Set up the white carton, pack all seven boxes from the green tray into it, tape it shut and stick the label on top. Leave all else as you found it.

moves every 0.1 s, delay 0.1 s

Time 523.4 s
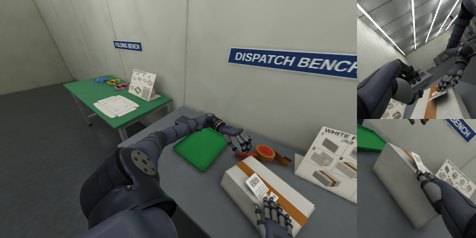C536 R577649281522592533549460578030t555604574i526643597m506654602r483644598l460623585e599605178 L567604337539562432463579550018t515469624i521437625m504436625r488435622l473434610e474602349 E558535

L502500500
hold
Ri497492508m495490510 L501501500
R504512495i498492508 L501501500
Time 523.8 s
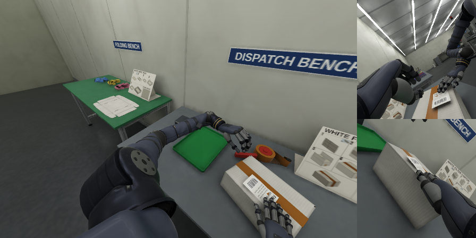C536 R576649281522592533549461578030t555604574i526643597m505653601r483644598l460623585e599605178 L567604337539562431463579549018t515469624i521437625m504436625r488435622l473434610e473602349 E558535

R504504495r496495506 Lt500510500i500491500m500491500r500491500l500491500
R504490495e507490504 Lt500518500i500482500m500487500r500483500l500486500
R498486505496503504500e505493517 Lt500524500i500477500m500481500r500477500l499479500
R485491523497504503500i499495505m499495505r501502497e496506537 Lt500519500i500482500m500484500r500483500l500484499
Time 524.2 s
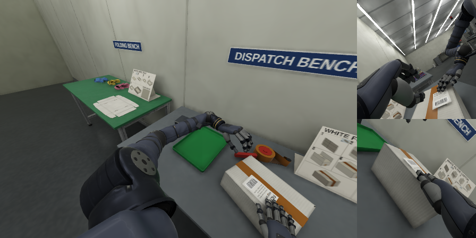C536 R576645282520593530551464578022t555604574i524636604m500646609r479640604l460623585e600603181 L567604337539562431463578549050t515486624i521419625m504422625r488419622l472418610e473602350 E558535

R475497536498504502500i501504496m500497503r503504495e487513550 Lm500487500r500490500
R472500540499503501500i502507493m501501499r503505494e482513551 Ll501495498
R479504530500502500500i502507493 Ll500497499
R491511513500501500500i501504496m502502498
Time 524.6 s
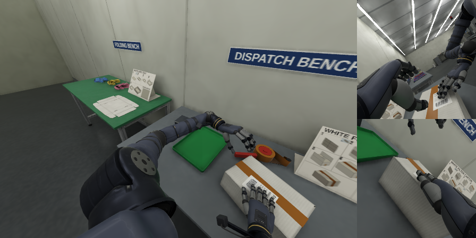C536 R566645296520594528555466576026t555604574i526642599m500647608r482642602l460623585e594609200 L567604337539562431463579549073t515497624i521410625m504410625r488409622l473409609e473602349 E558535

R499515501m503500501
R501518498m503500501r500503496
R501518499m504499502r500502497
Ri501500499m504497503
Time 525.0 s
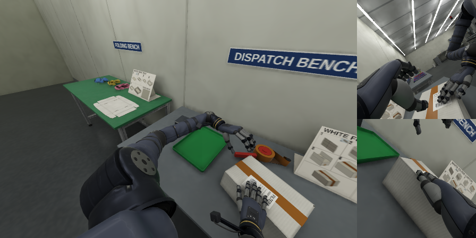C536 R565649298523592531555462574032t555604574i526645595m501656599r483646596l460623585e592612201 L567604337539562432463578550073t515497624i521410625m504409625r488409622l472408608e473602350 E558535

R501502499i501500500m505495506
R502484498i501498503r500498501l500499501e508489504
R504471495i500497504m504495506r499498500e513484503
R506466490i500498502m501499501r499500499e514484498
